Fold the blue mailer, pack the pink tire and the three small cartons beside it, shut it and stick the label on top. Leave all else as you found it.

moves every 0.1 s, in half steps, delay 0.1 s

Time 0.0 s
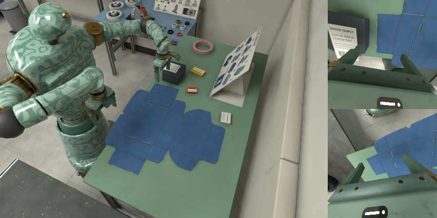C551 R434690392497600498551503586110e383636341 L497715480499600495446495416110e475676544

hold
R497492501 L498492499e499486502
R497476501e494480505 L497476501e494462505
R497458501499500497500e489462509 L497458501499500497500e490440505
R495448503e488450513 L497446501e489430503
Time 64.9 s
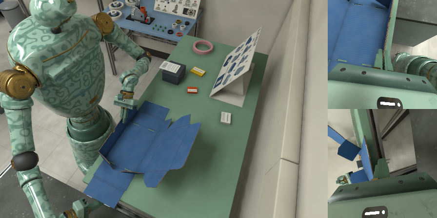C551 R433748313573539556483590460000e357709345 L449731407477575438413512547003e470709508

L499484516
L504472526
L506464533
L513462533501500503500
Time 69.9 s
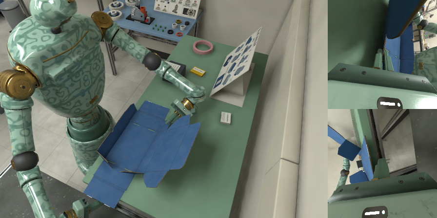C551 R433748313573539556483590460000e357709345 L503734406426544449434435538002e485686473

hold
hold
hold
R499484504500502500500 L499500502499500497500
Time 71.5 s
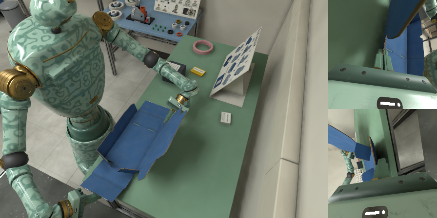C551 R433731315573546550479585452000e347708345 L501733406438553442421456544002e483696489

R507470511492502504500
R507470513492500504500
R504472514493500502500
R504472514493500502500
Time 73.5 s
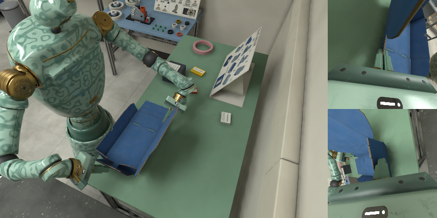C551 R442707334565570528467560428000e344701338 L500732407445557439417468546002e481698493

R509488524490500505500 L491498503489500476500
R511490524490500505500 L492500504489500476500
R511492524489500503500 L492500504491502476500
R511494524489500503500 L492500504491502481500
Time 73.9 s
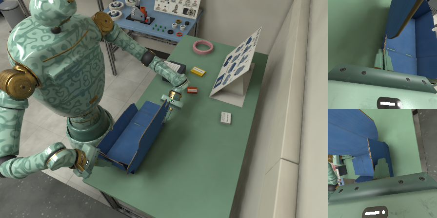C551 R444705339563574522465553423000e347699336 L499732407455561434413487547002e478702500

R511494524490500505500 L492500504494500486500
R509496519492500504500 L495502503497500491500
R506496514493500502500 L497502503
R503498509
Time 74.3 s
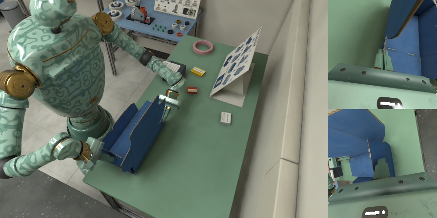C551 R446704343561577517463546419000e351698334 L498731408461562432412498548002e475705504

hold
hold
hold
R501502504497502501500
R500504506495502503500
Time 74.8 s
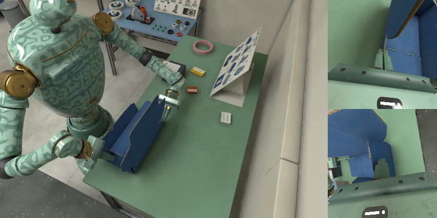C551 R447704344561578516463546419000e352698334 L498731408461562432412498548002e475705504

R501506511492502504500
R502508513490502505500
R502510515487502507500
R502512513487502507500
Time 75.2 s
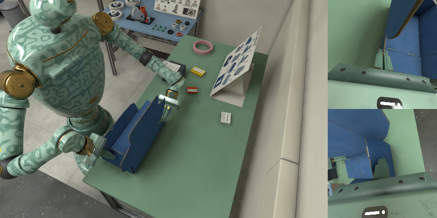C551 R447705346559580510460539417000e354698334 L498731408461562432412498548002e475705504

R504510514487500507500e522508505
R504510514487500507500
R507508513487500507500
R507508511488500505500
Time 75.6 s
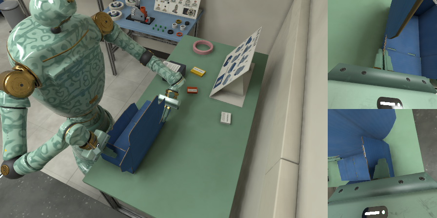C551 R448707349555584502458529414000e358698334 L498731408461562432412498548002e475705504

R505506510491500503500
R503504509494500505500
hold
hold
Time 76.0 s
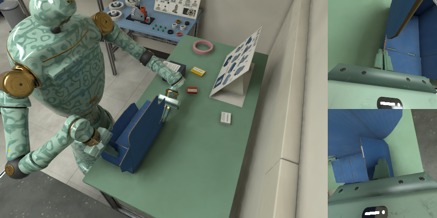C551 R449708351552585496457522412000e362698334 L498731408461562432412498548002e475705504

hold
R501504498498500499540
R498506493495500503540
R493508489492500504540
R493508489490500505531
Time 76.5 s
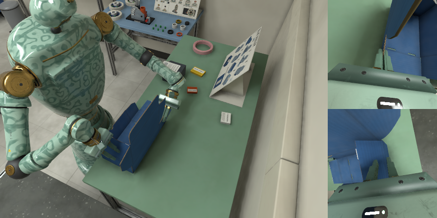C551 R449709350551586494457520412039e362698334 L498731409461562432412498548002e475705504

R497514497490500505500
R505518506487500507500
R507524511487500507500
R505526510487500507500
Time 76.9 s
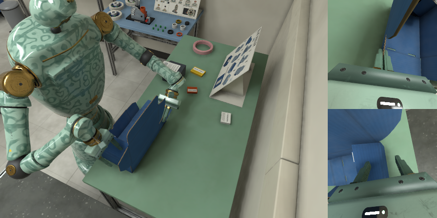C551 R448711350548587488456512411070e364698334 L498731408462563432412498548002e475704504

R502526507490500505500
R501522504
R501520503496498505500
hold
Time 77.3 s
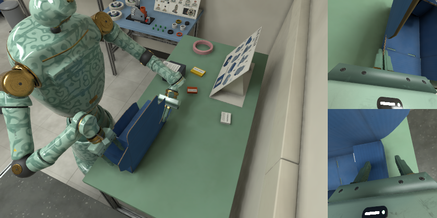C551 R449714352547586482456506411069e366700336 L498731408462563432412498548002e475705504

hold
R500508500
R500498500499500504500
R497488501501502503500e511498497
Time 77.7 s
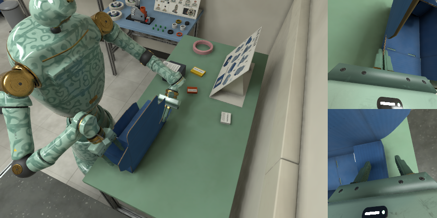C551 R449714352546587482456505410069e366700336 L498731408462563432412498548002e475705504

R494482498506506502500e508494494
R491484495512512502500e500490492
R488492492515516500500
R486496491516516501500
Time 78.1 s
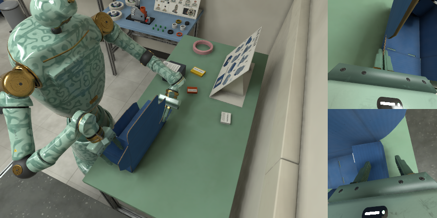C551 R448711351544588484452508413069e367699334 L498731408461562432412498548002e475705504

R485498493519516500500
R485496493519518500500
R485498493517518499500
R488498492516518501500
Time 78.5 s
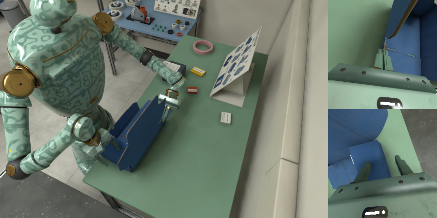C551 R445710349543590490442520421069e363697333 L498731408461562432412498548002e475705504

R488500492516516501500
R489500495516516501500
R487502494517518499500
R487502494517518499500
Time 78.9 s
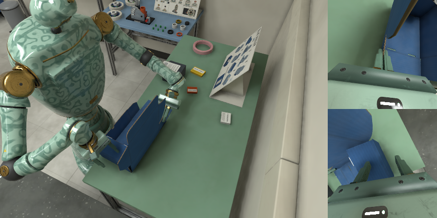C551 R442710347542591496433528432069e360695331 L498731408461562432412498548002e475705504

R485502493517518499500
R485502495518516502500
R487500496518516502500e480500502
R487500494517518499500
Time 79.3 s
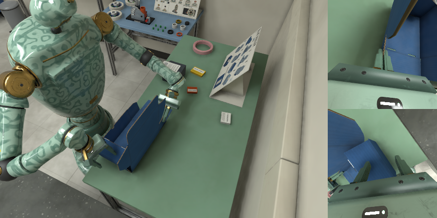C551 R439711346542591503425537445070e355694330 L498731408461562432412498548002e475705504

R487502494515518498500
R485504493515518498500
R483504495516518497500
R482504497516518497500
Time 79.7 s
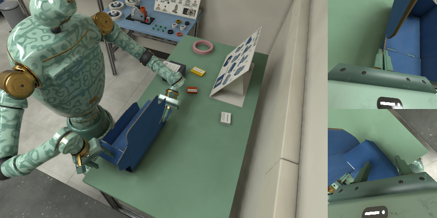C551 R436711344544589508419543461070e350694331 L498731408461562432412498548002e475705504

R482506497516518497500
R485506495516518497500
R485506495514516496500
R483506495514518496500e470510516
